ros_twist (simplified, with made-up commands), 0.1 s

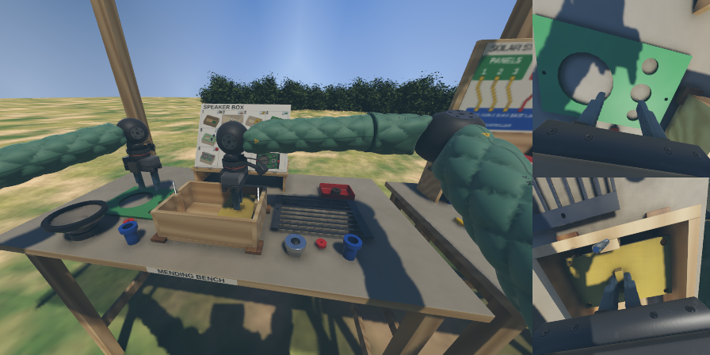R 619 131 82, 0 0 -100, -100 8 0, 11. L 724 496 74, 0 0 -100, -8 -100 0, 56. Camera 154 12 396, 90 6 -42, 7 -100 0

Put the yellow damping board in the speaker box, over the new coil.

right_twist: {linear: {x: 0.002, y: 0.003, z: -0.029}, angular: {x: 0.00, y: 0.00, z: 0.00}}
right_gripper: {position: 0.000}
left_twist: {linear: {x: -0.003, y: -0.003, z: 0.004}, angular: {x: 0.00, y: 0.00, z: 0.00}}
left_gripper: {position: 0.056}
